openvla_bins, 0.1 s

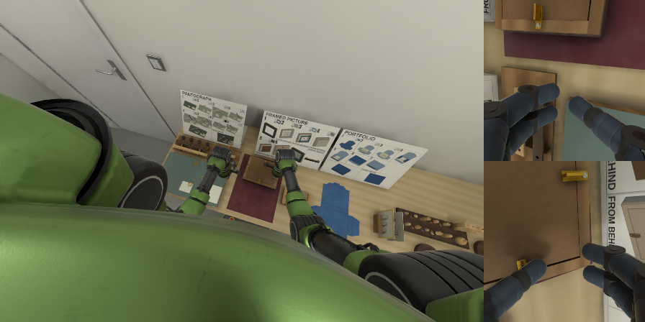R 212 48 1010, 13 1 99, 29 -96 -3, 33, tips 0 -25 145, 12 25 147, -12 24 147. L -61 51 977, 24 5 97, -30 95 2, 9, tips 0 13 146, 12 -13 147, -12 -13 147. Base. Camera 1017, 0 -39 -92

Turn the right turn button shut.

128 128 127 128 128 128 67 128 128 128 128 128 128 128 128 128 129 128 129 128 128 128 0 128 127 128 128 129 128 128 129 128 128 128 128
